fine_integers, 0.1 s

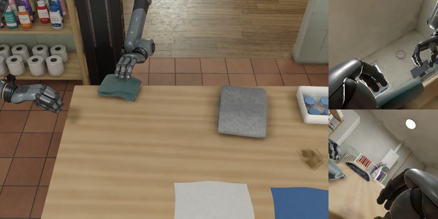R 625 -54 917, 9 65 -75, 10 75 66, 22, tips 16 28 124, 25 66 125, 6 66 125, -14 66 121. L 439 154 880, 84 -26 -48, -46 14 -88, 63, tips 17 -7 123, 27 -85 125, 6 -86 124, -16 -86 121. Camera 1507 310 1803, -70 0 -71, 0 100 0
62540,-5441,91745,1897,28886,10879,2201,1643,2765,12371,2523,6594,12482,560,6638,12478,-1428,6604,12127,43948,15358,87976,-13559,18294,-10923,6256,1708,-659,12328,2707,-8528,12462,560,-8600,12404,-1607,-8580,12110

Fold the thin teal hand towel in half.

62547,-5433,91728,1899,28889,10876,2242,1639,2696,12410,2509,6626,12484,560,6658,12485,-1463,6594,12130,43973,15344,87991,-13556,18295,-10922,6027,1691,-762,12333,2750,-8506,12469,560,-8562,12412,-1607,-8482,12096
